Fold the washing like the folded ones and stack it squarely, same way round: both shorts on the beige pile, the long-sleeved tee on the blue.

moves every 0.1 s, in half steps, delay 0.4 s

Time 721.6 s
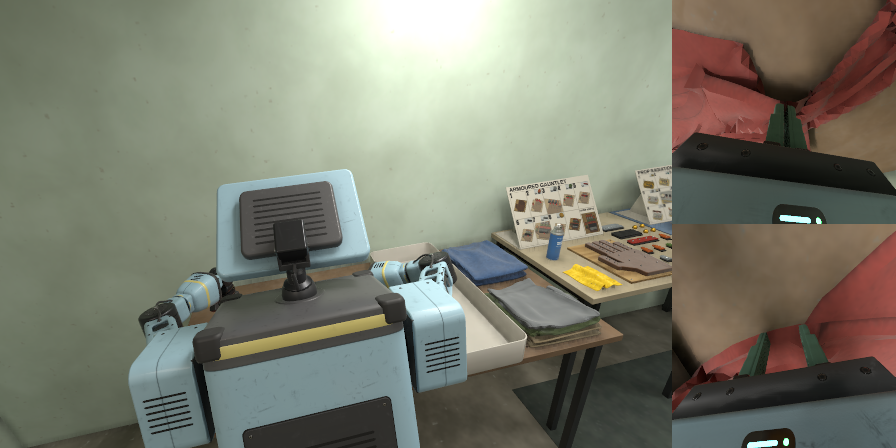C523 R503722502499600500407499463042e566636468 L380705511502600505411499546004e363640434

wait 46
R500502500499500498494
hold
hold
R502502499
R502502499500500500495
hold
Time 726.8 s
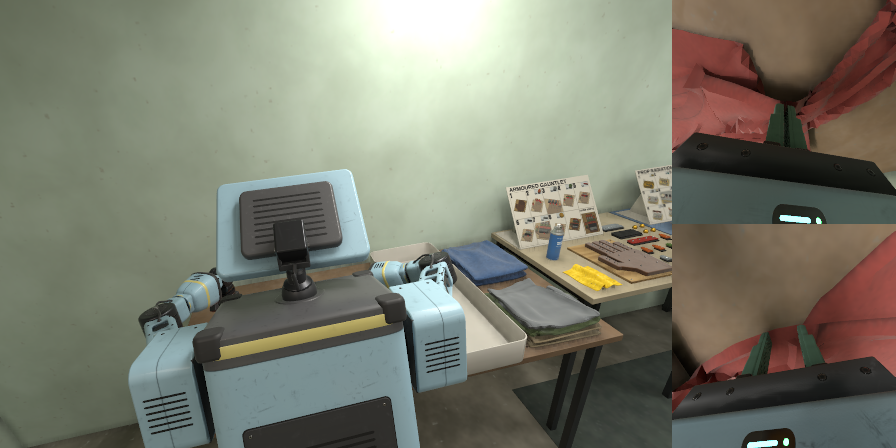C523 R503722502499600500407499463032e566636468 L380705511502600505411499546004e363640434

hold
hold
R502502499500500500494
hold
hold
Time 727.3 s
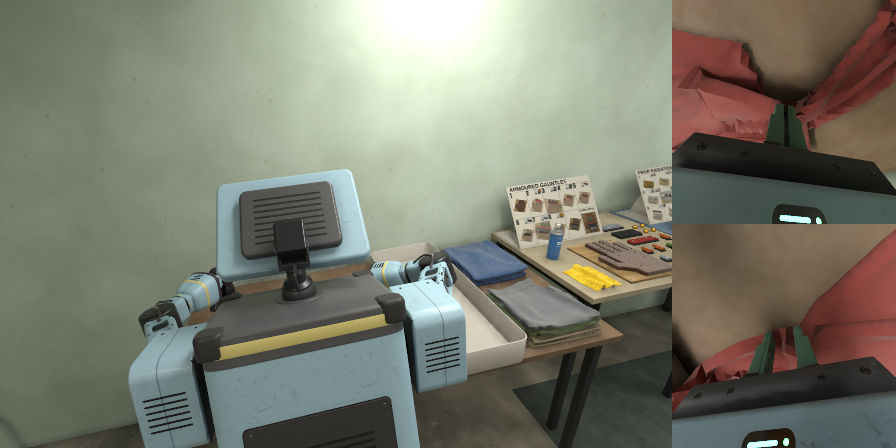C523 R503722502499600500407499463027e566636468 L380705511502600505411500546004e363640434

hold
R500502500499500498495
hold
R500502500502500499497
R500502500502500499492
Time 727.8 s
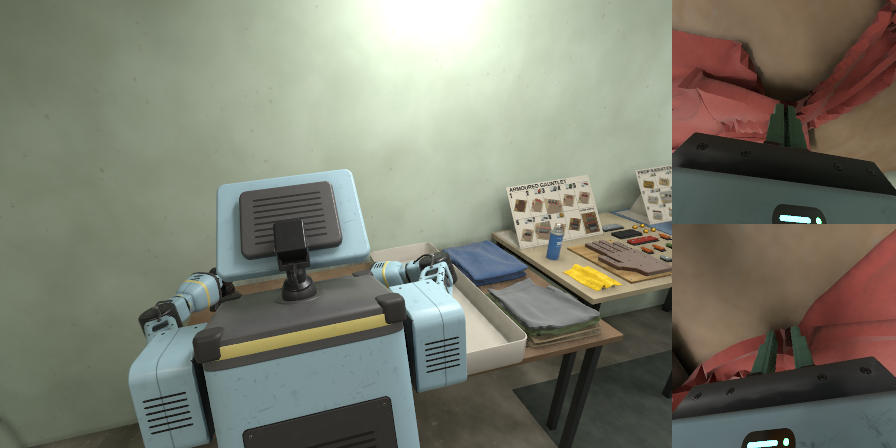C523 R503722501498600500407499463021e566636468 L380705511502600505411500546004e363640434

R503502501500500500497
hold
hold
R500502500
R500502500499500498497
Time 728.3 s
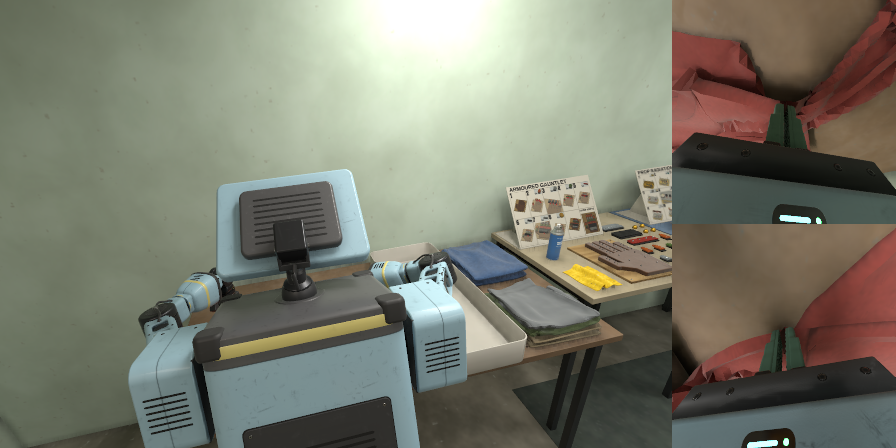C523 R503722501499600501407499463011e566636468 L380705511502600505411500546004e363640434

R500502500499500498497
hold
R500502500500500500497
hold
hold
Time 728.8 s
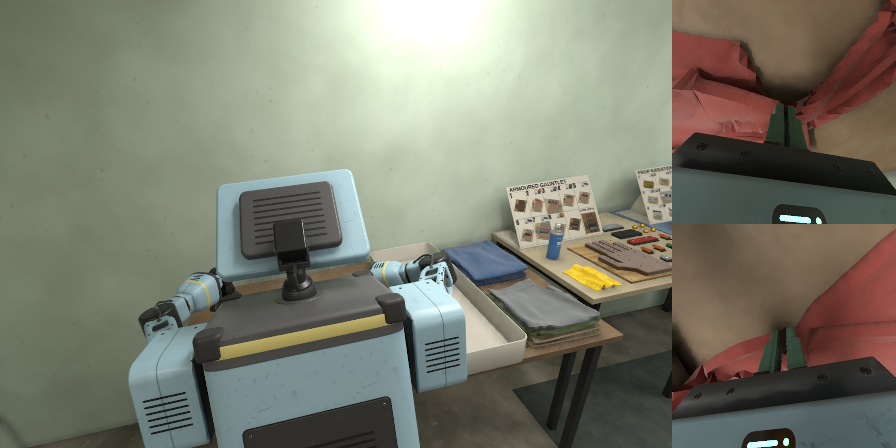C523 R503722502499600500407499463007e566636468 L380705511502600505411500546004e363640434

hold
hold
hold
R501498502 L500498500
R499478503e501482502 L500492500
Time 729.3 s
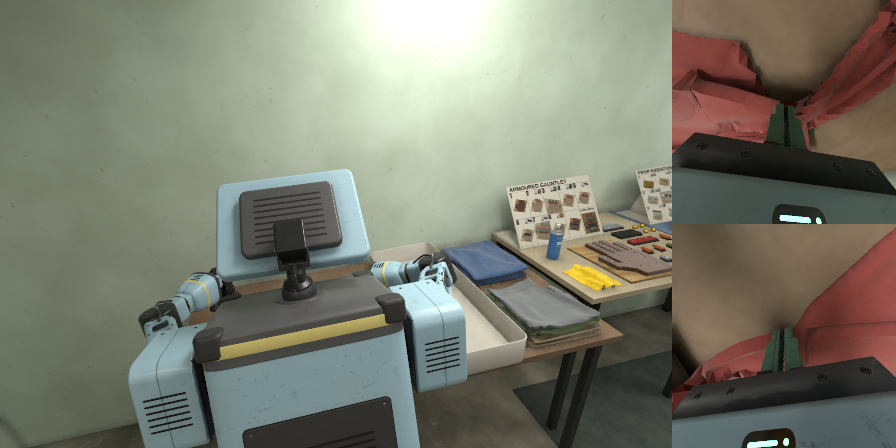C523 R503722501499600500407499463004e566636468 L380705511502600505411500546004e363640434

R498454505 L502484499
R497442508 L501482497
R497446508 L500484496
R495444509 L501484497
R495444509 L501482497
R496444510 L500484496
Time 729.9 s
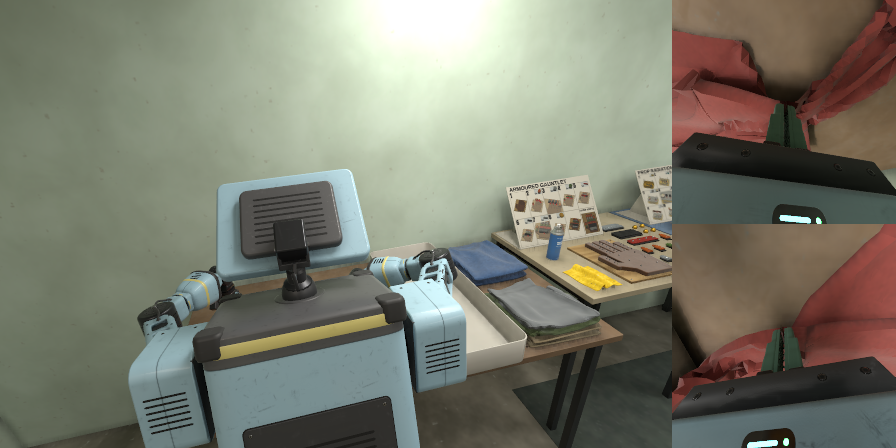C523 R503715502499600500407499463004e566632468 L380702511502600505411499546004e363639434

R497448510e499470503 L499484498
R498468505 L500490500e498488501
R498488501
hold
hold
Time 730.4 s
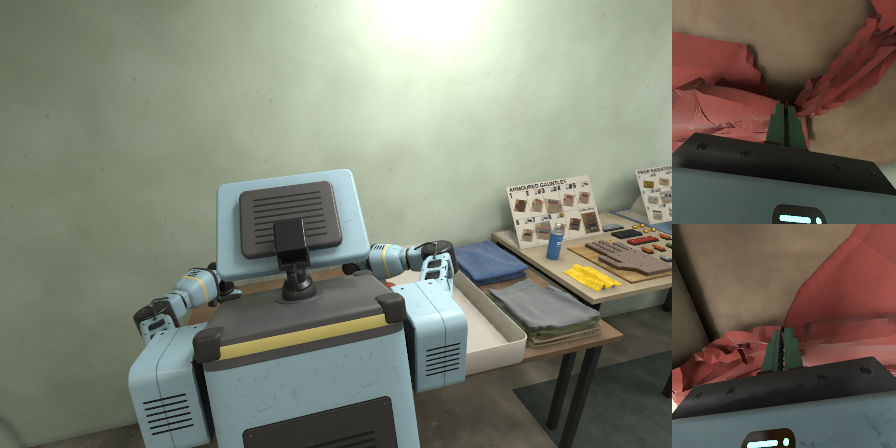C523 R502700505499600500407499463004e567625469 L380698510502600505411499546004e361637433

hold
hold
hold
hold
hold
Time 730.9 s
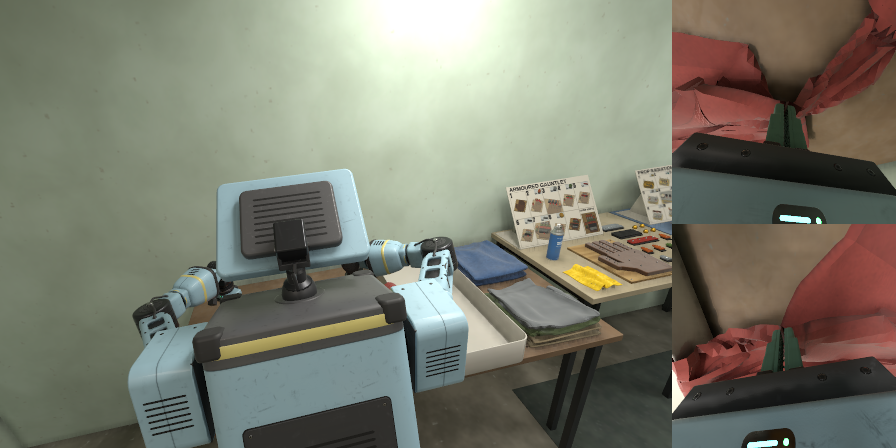C523 R501698505499600500407499463004e567624469 L380698510502600505411500546004e361636433

hold
hold
hold
hold
hold
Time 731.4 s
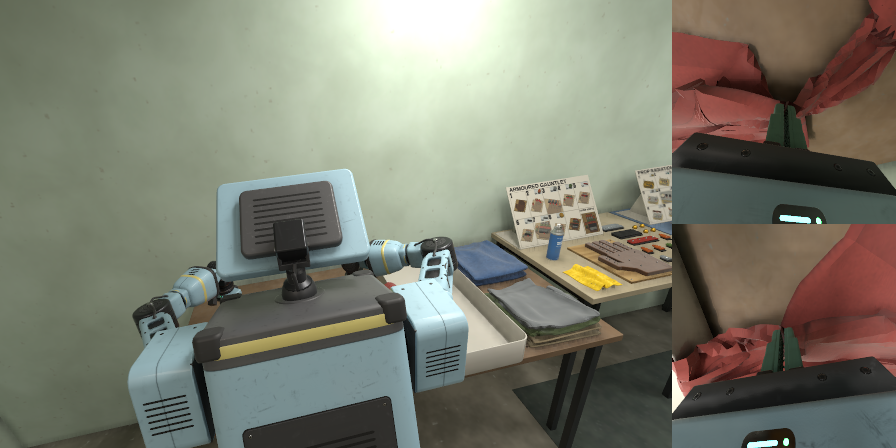C523 R501698505499600500407499463004e567624469 L380698510502600505411499546004e361636433

hold
R496476506503502501500 L500474494502492499500
R489454511505506502500 L498450490502486499500
R487440512507506501500 L494438490504482499500
R490444508505506502500 L495442487502482499500
R489442511505506502500 L493440488502482499500
R492442512505508502500 L494438490504482499500
R492440512507506501500e499468498 L494440491504482499500
R494438511507506501500 L496442491504484499500e487470490
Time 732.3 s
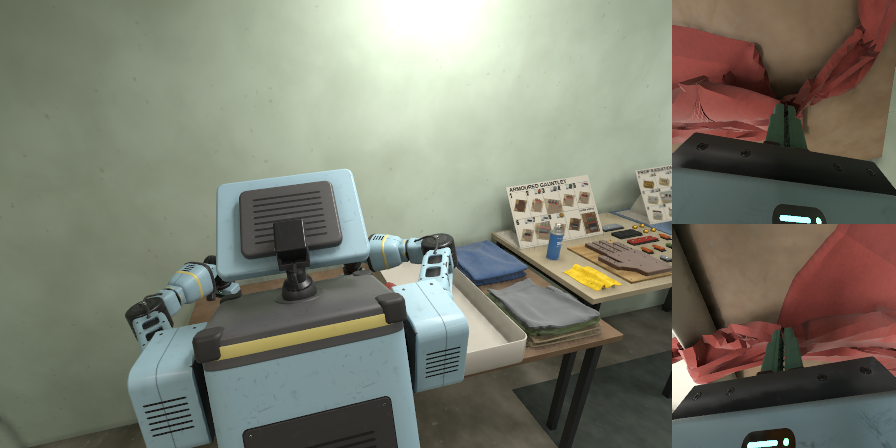C523 R500689507498600504406500466004e567619469 L380688508502600507407499537004e357631430

R494440507507506501500 L497440486504486499500
R493442505505504502500 L497440482506486500500
R494444502505502502500 L497444477506486500500
R493440505507502501500 L497440477506486500500
R495440504507502501500 L499440477506486500500
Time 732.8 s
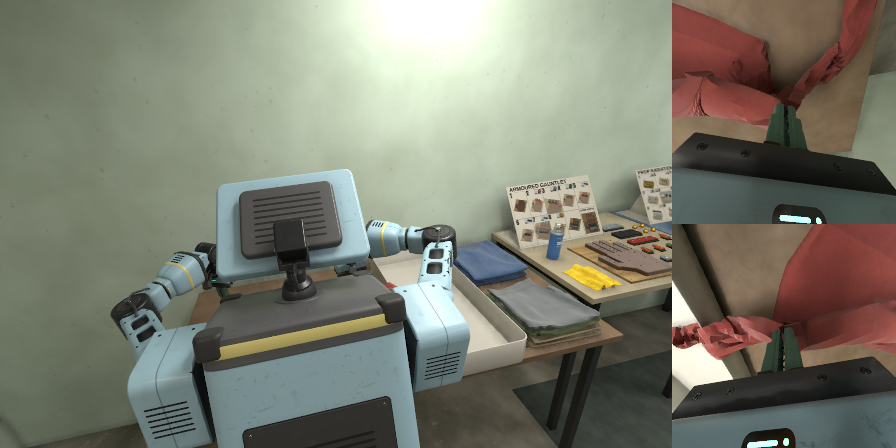C523 R497673510497599510404500472004e567611468 L379672505502599510402499522004e352624427

R494440502507502501500 L499442477506486500500
R495440504507502501500e498468494 L497444477506486500500
R493442505507502501500 L497440477506488500500e487472484
R493444505505502502500 L497442477506488500500
R493440503505502502500 L496438480506486500500
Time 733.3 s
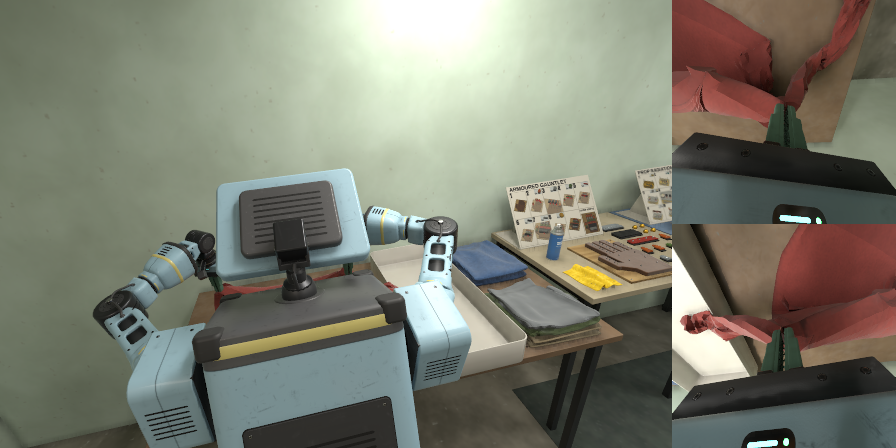C523 R496657511495599516403500474004e567605467 L378656500500599517400499509004e347619421

R494444502507502501500 L497444482506486498500
R493446505507502501500 L497446482506488500500
R495466504504502500500 L497466488504492500500
hold
L500500500
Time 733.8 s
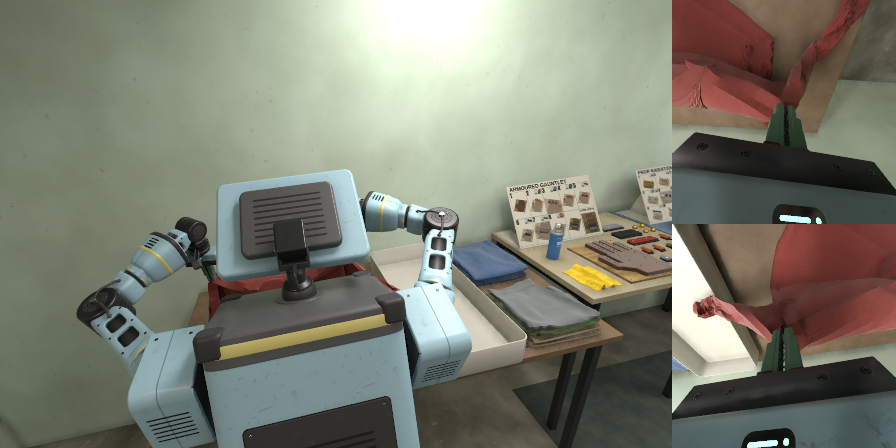C523 R494642512494597522403499476004e565598465 L377640494498597523400499496004e344613417

hold
hold
hold
hold
R502498499
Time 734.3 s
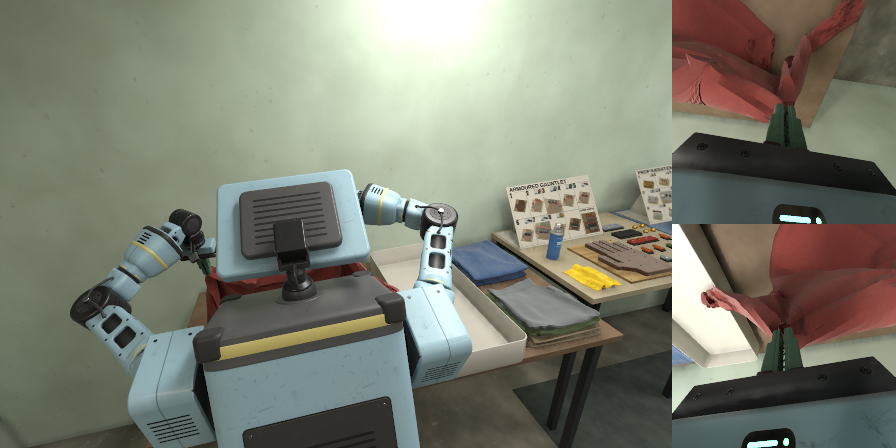C523 R493636513494597524403500477004e564596465 L377634492498597525400500492004e344612416

hold
hold
R499500498
hold
hold
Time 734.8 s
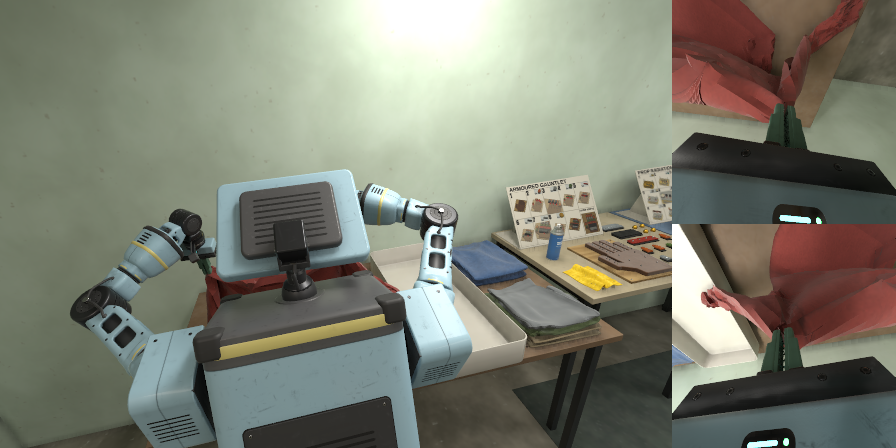C523 R494636513494597524403500477004e565596465 L377634492498597525400500492004e344612416

hold
hold
hold
hold
hold
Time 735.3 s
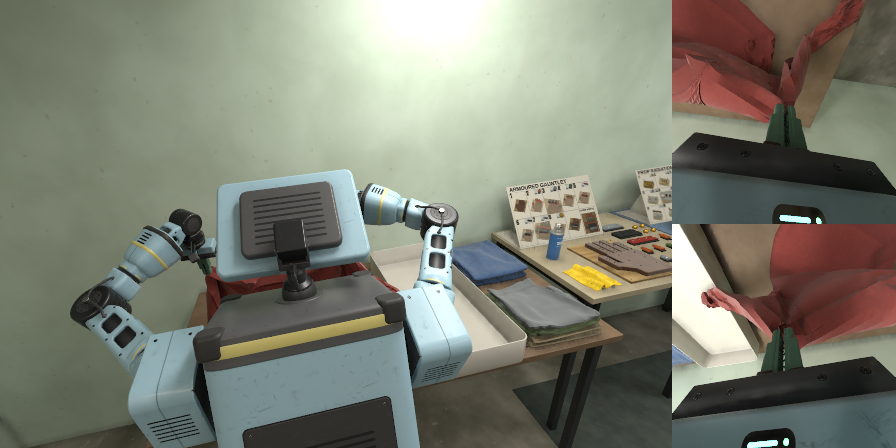C523 R494636513494597524403500477004e565596465 L377634492498597525400500492004e344612416

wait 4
R499472496505502502500 L499470492504496500500
R496444491510502503500e502470488 L498442486509492501500
R497430488510502503500 L501426480512492502500
R499432487510504503500 L501430480510492503500
R498432490510504503500 L500434483510492503500
R496424491512502502500 L500430485510492503500e500460485
R496426491512502502500e491462484 L499430481510492503500e501452480
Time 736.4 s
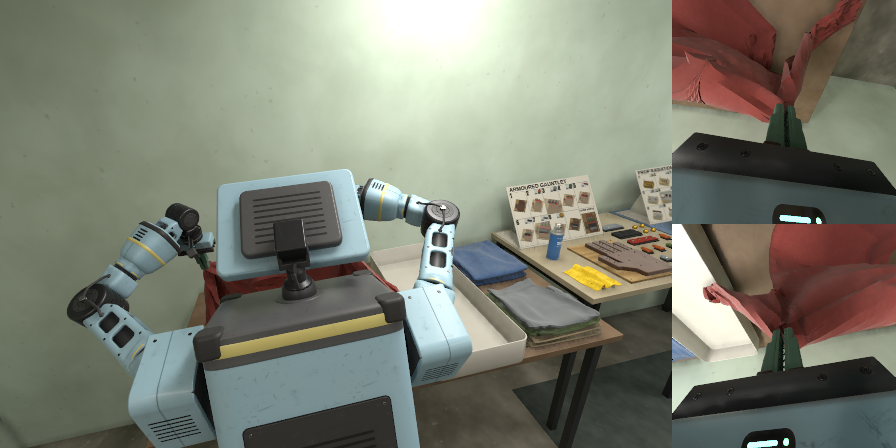C523 R493626511493595530403499478004e565591463 L377624489496595530401500488004e343607414

R496428489512504502500 L497430482511490500500
R497426488512504502500e496478489 L498428484512492502500e505456481
R499430487510502503500e493468483 L498432486510492503500e506452478
R499434487510502503500 L500432478512492502500e506450472
R498436484512500502500 L501436471512492502500
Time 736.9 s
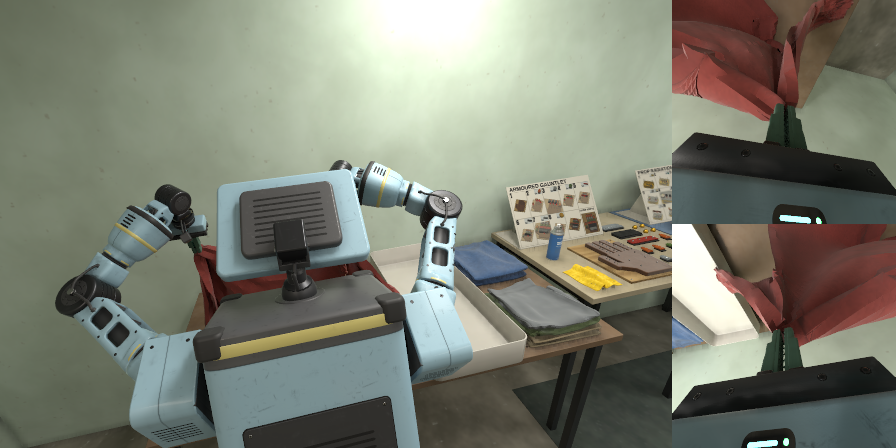C523 R492607508492592539402499481004e563583459 L377606484492592538402500480004e344598411

R497438482512500502500 L501436465512492504500
R498438484512500502500 L502434467510494504500e505468481
R498440486512500502500 L503436469510494504500
R498438484512500502500 L503436469510494504500
R500444483512502502500 L503442469510492504500
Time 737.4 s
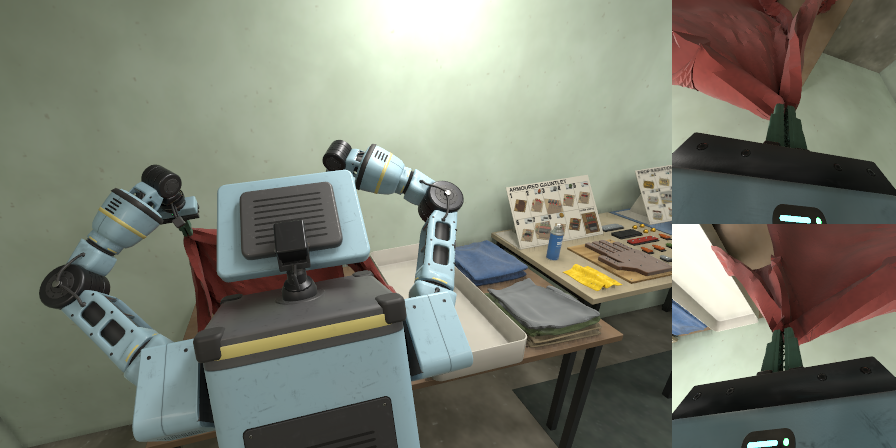C523 R492589505490587548402499481004e562575455 L377588478487587547404500473004e345587405

R500438483512500502500 L503438469510492504500
R499436481512500502500 L503438469510492503500
R499436481512500502500e490472474 L503438469512494502500
R498438484512500502500 L503438469512494504500e513468480
R497440486512500502500 L501440471510492504500
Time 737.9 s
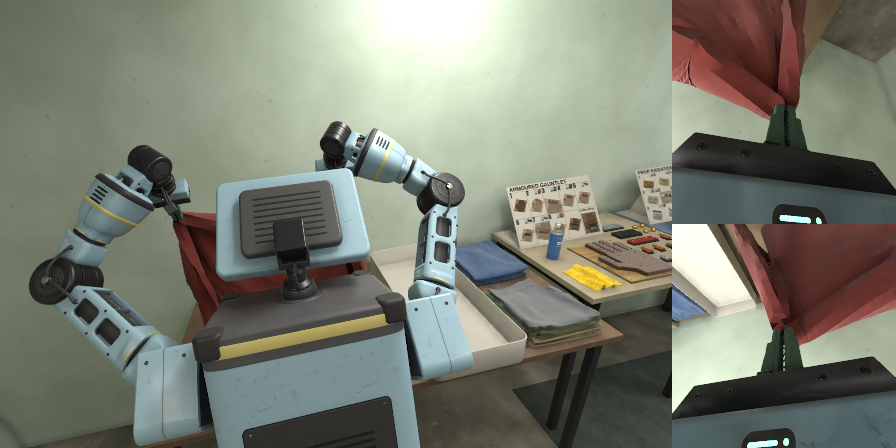C523 R491573500489582556402500482004e560568451 L377572469481582554405499468004e347580401

R498458490 L503458481e512472482
L500488496
hold
hold
hold
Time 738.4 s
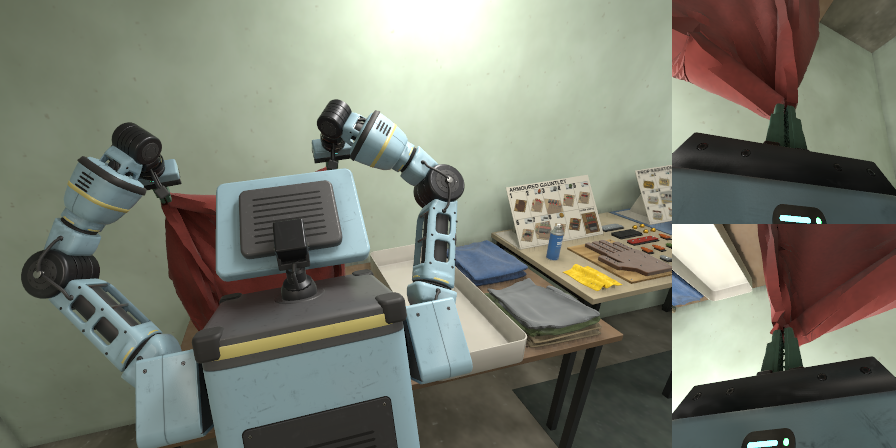C523 R490558496488576564402500481004e557562445 L378557462476577560407500462004e351572397

hold
L501500497
L501500497
hold
hold
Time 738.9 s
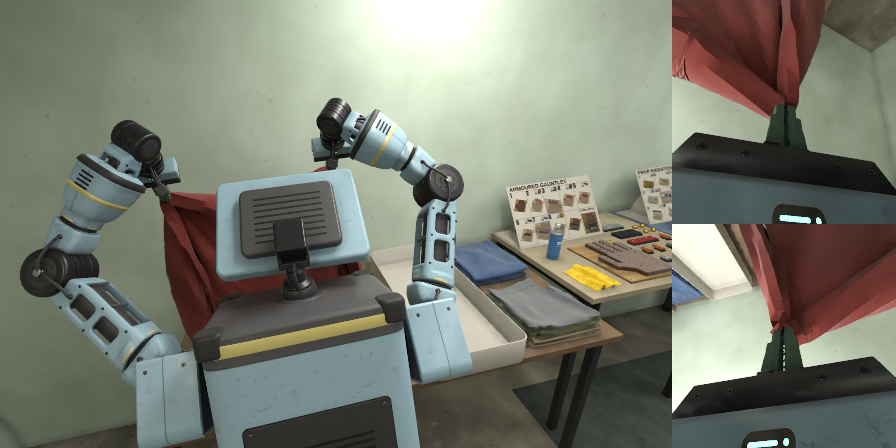C523 R490558496488576564402500481004e557562445 L378557462476577559407500462004e351572396

hold
hold
hold
hold
hold
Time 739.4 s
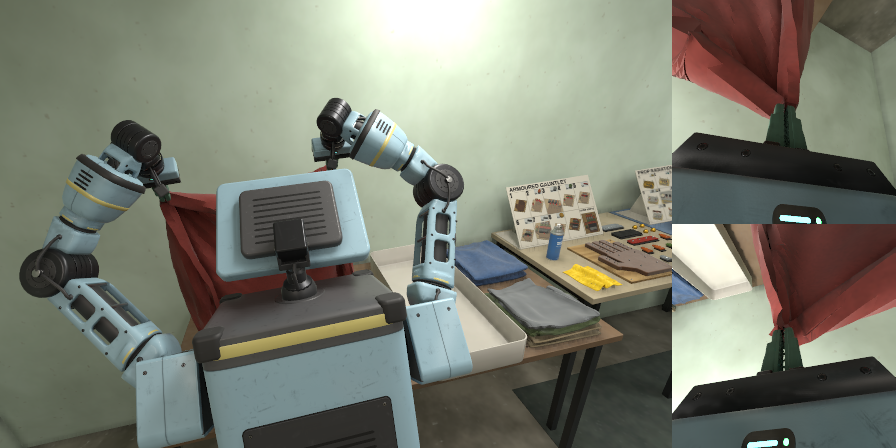C523 R490558497488576564402500481004e557562445 L378557462476577559407500462004e351572396

hold
hold
hold
hold
hold
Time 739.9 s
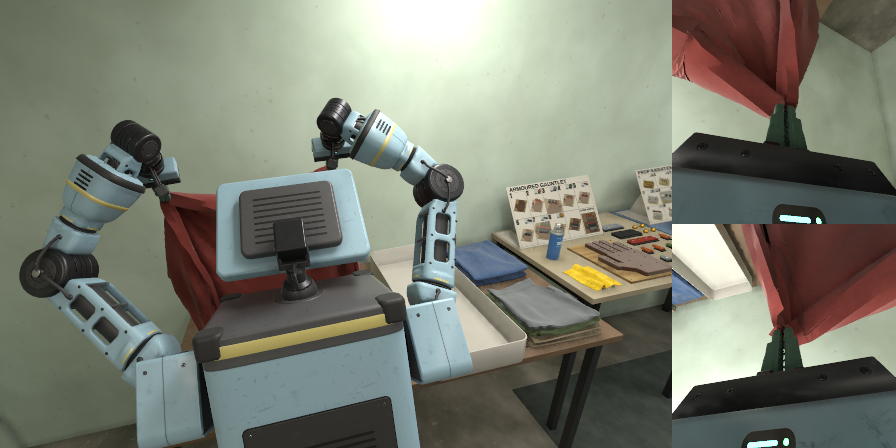C523 R490558497488576563402500481004e557562445 L378557462476577559407500462004e351572396

hold
hold
hold
hold
hold
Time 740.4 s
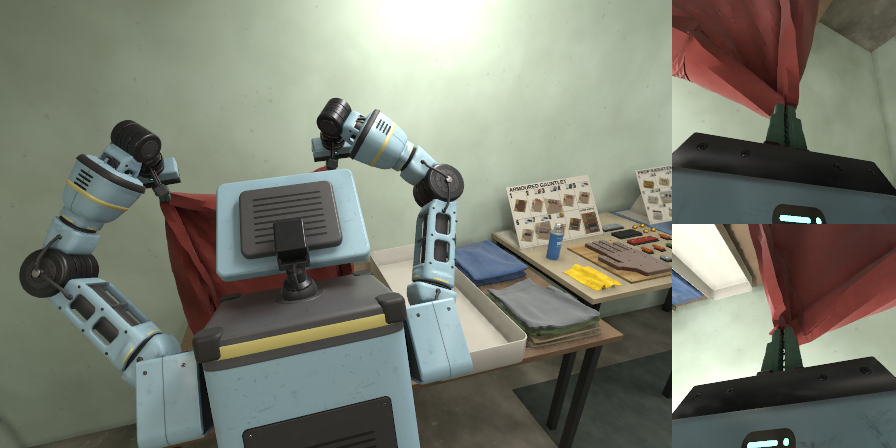C523 R490558497488576564402500481004e557562445 L378557462476577559407500462004e351572396

hold
hold
hold
hold
hold
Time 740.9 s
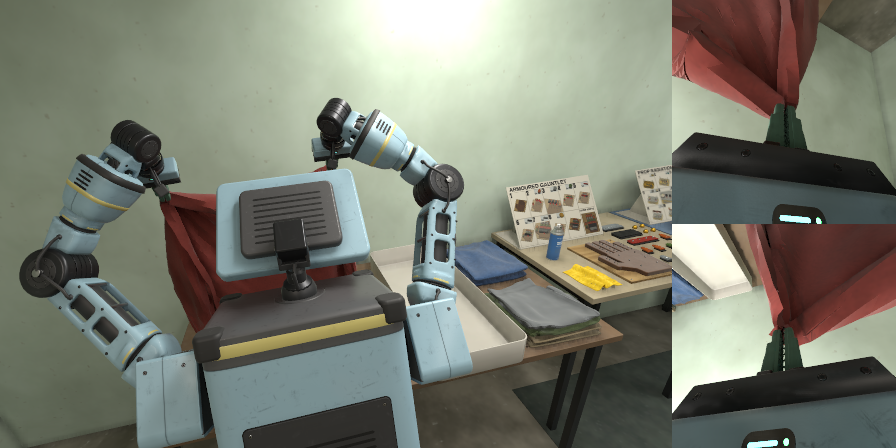C523 R490558497488576564402500481004e557562445 L378557462476577559407500462004e351572396

hold
hold
hold
hold
hold
